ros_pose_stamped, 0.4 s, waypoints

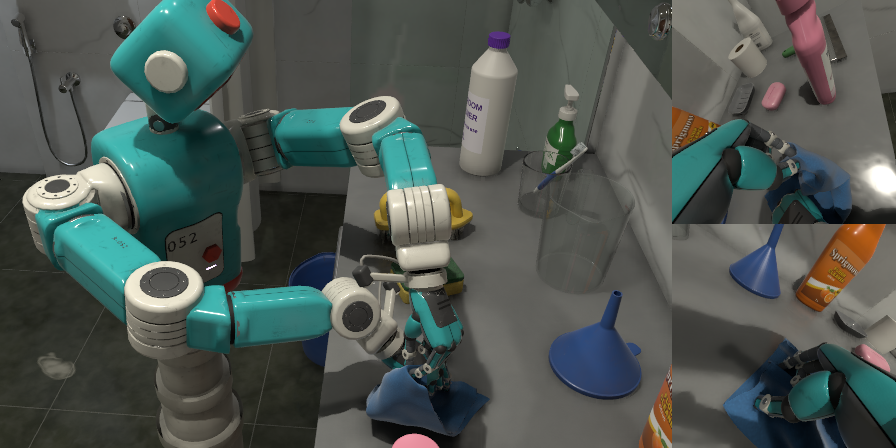R 433 123 12, -8 34 -94, 94 33 4, 21, tips 11 10 83, 10 54 84, 4 28 47, -6 27 41, -14 27 37. L 473 42 125, -18 -27 -95, -98 0 18, 0, tips 8 -26 81, 11 -36 82, 4 -30 42, -6 -28 37, -14 -28 34. Camera 789 -336 654, -62 53 -58, 65 76 1
right_pose: {position: {x: 0.4326, y: 0.1235, z: 0.0120}, orientation: {x: -0.567, y: -0.805, z: -0.116, w: 0.132}}
right_gripper: {position: 0.0209}
right_thumb: {thumb_x: 0.0113, thumb_y: 0.0104, thumb_z: 0.0835}
right_index: {index_x: 0.0096, index_y: 0.0540, index_z: 0.0844}
right_middle: {middle_x: 0.0043, middle_y: 0.0284, middle_z: 0.0468}
right_ring: {ring_x: -0.0062, ring_y: 0.0268, ring_z: 0.0411}
right_little: {little_x: -0.0139, little_y: 0.0266, little_z: 0.0366}
left_pose: {position: {x: 0.4735, y: 0.0415, z: 0.1247}, orientation: {x: 0.706, y: -0.689, z: 0.029, w: 0.159}}
left_gripper: {position: 0.0000}
left_thumb: {thumb_x: 0.0076, thumb_y: -0.0260, thumb_z: 0.0814}
left_index: {index_x: 0.0111, index_y: -0.0357, index_z: 0.0817}
left_middle: {middle_x: 0.0042, middle_y: -0.0295, middle_z: 0.0418}
left_ring: {ring_x: -0.0062, ring_y: -0.0280, ring_z: 0.0370}
left_little: {little_x: -0.0141, little_y: -0.0278, little_z: 0.0339}

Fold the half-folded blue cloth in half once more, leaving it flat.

right_pose: {position: {x: 0.4396, y: 0.1265, z: 0.0095}, orientation: {x: -0.564, y: -0.807, z: -0.110, w: 0.133}}
right_gripper: {position: 0.0526}
right_thumb: {thumb_x: 0.0092, thumb_y: -0.0147, thumb_z: 0.0787}
right_index: {index_x: 0.0099, index_y: 0.0695, index_z: 0.0824}
right_middle: {middle_x: 0.0043, middle_y: 0.0285, middle_z: 0.0491}
right_ring: {ring_x: -0.0062, ring_y: 0.0268, ring_z: 0.0423}
right_little: {little_x: -0.0139, little_y: 0.0266, little_z: 0.0377}
left_pose: {position: {x: 0.4737, y: 0.0415, z: 0.1245}, orientation: {x: 0.706, y: -0.689, z: 0.029, w: 0.159}}
left_thumb: {thumb_x: 0.0115, thumb_y: -0.0389, thumb_z: 0.0763}
left_index: {index_x: 0.0125, index_y: -0.0256, index_z: 0.0774}
left_middle: {middle_x: 0.0041, middle_y: -0.0296, middle_z: 0.0418}
left_ring: {ring_x: -0.0063, ring_y: -0.0276, ring_z: 0.0373}
left_little: {little_x: -0.0139, little_y: -0.0278, little_z: 0.0340}
